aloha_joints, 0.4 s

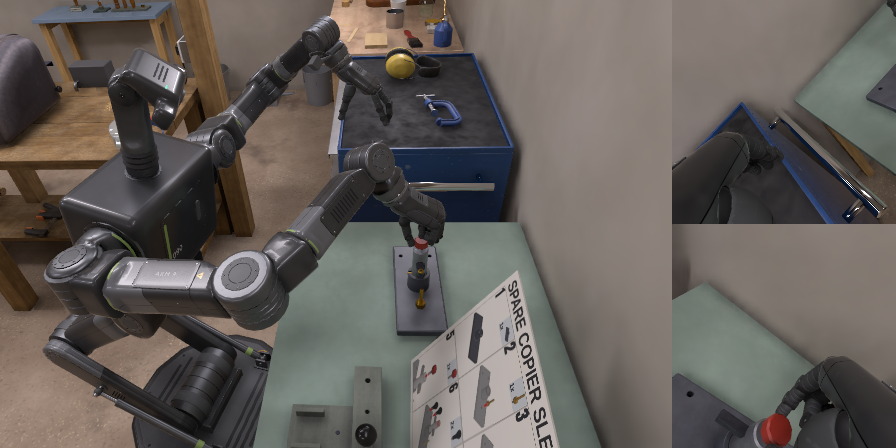R joints 108 1 -78 71 -118 82 -124, 601 101 970, 1 0 -100, 97 23 1, 14, tips 14 26 124, 17 65 125, 6 45 69, -10 42 62, -21 41 55. L joints 27 92 25 114 94 -93 25, 393 430 1058, 0 0 -100, -100 0 0, 96, tips 15 12 123, 21 -106 124, 4 -106 125, -13 -107 122, -28 -104 102. Torso joints 175. Base. Camera 681 -625 1617, -26 72 -64, 95 30 -6
[0.464, 1.614, 0.430, 1.982, 1.637, -1.622, 0.429, 1.00, 0.015, 0.012, 0.123, 0.021, -0.106, 0.124, 0.004, -0.106, 0.125, -0.013, -0.107, 0.122, -0.028, -0.104, 0.102, 1.879, 0.023, -1.367, 1.239, -2.055, 1.438, -2.165, 0.15, 0.014, 0.026, 0.124, 0.017, 0.065, 0.125, 0.006, 0.045, 0.069, -0.010, 0.042, 0.062, -0.021, 0.041, 0.055, 0.175, 0.000, 0.000, 0.000]

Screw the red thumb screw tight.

[0.465, 1.613, 0.430, 1.982, 1.637, -1.622, 0.429, 1.00, 0.015, 0.012, 0.123, 0.021, -0.106, 0.124, 0.004, -0.106, 0.125, -0.013, -0.107, 0.122, -0.028, -0.104, 0.102, 1.880, 0.022, -1.367, 1.238, -2.054, 1.440, -2.165, 0.22, 0.016, 0.022, 0.124, 0.015, 0.071, 0.125, 0.006, 0.045, 0.070, -0.010, 0.042, 0.061, -0.021, 0.041, 0.055, 0.175, 0.000, 0.000, 0.000]
